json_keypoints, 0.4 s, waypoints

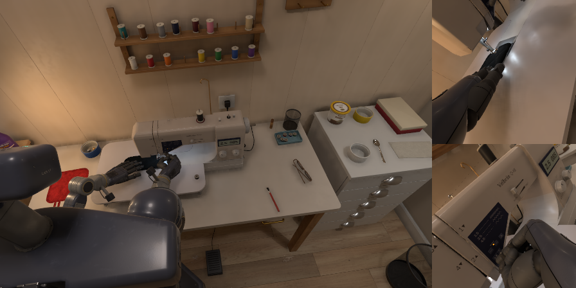R 495 -168 912, 90 36 -24, 37 -93 0, 0, tips 21 44 80, 17 47 124, 6 43 74, -10 40 66, -22 38 60. L 443 30 797, 16 -6 -99, -73 66 -16, 29, tips 56 -104 74, 27 -144 97, 5 -153 102, -18 -145 98, -40 -123 85. Base. Camera -173 -343 1749, 64 -5 -77, -12 -99 -4
{"right": {"points": [386.2, -210.4, 940.8, 491.0, -158.3, 912.3, 498.3, -176.9, 912.3], "thumb": [21.1, 44.0, 80.2], "index": [17.3, 46.9, 124.2], "middle": [6.0, 43.4, 74.3], "ring": [-9.8, 40.1, 66.3], "little": [-21.9, 38.4, 59.8]}, "left": {"points": [424.2, 37.1, 914.9, 425.2, 45.9, 792.7, 461.5, 13.3, 800.6], "thumb": [55.7, -104.0, 74.2], "index": [27.2, -143.7, 96.7], "middle": [4.6, -153.2, 101.9], "ring": [-17.5, -145.0, 97.5], "little": [-39.7, -122.6, 85.2]}, "base": [0.0, 0.0, 0.000]}

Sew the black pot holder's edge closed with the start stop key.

{"right": {"points": [386.5, -210.5, 940.6, 491.2, -158.5, 912.1, 498.6, -177.1, 912.1], "thumb": [21.5, 44.4, 79.7], "index": [16.9, 47.7, 124.8], "middle": [6.1, 43.4, 74.2], "ring": [-9.5, 39.8, 66.8], "little": [-21.8, 38.6, 59.3]}, "left": {"points": [427.5, 36.4, 912.5, 427.4, 45.5, 790.5, 462.2, 14.4, 797.3], "thumb": [55.8, -104.2, 74.3], "index": [27.2, -143.6, 96.7], "middle": [4.4, -149.1, 106.2], "ring": [-17.7, -144.6, 97.9], "little": [-39.7, -122.5, 85.3]}}
